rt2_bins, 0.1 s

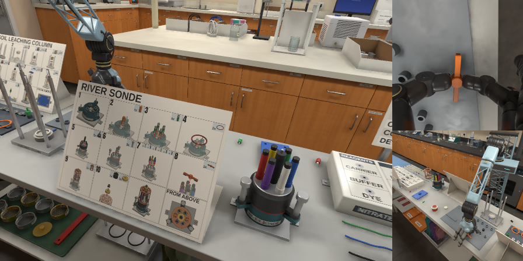R 900 50 22, 0 0 -100, 89 -46 0, 12, tips 0 -20 157, 30 96 176, 0 16 159, -30 95 176. Base. Camera 3 -413 480, 86 6 -51, 11 -99 6

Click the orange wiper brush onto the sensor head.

0 128 128 127 128 128 128 255 128 128 128 128 128 128 128 128 128 128 128 128 128 128 128
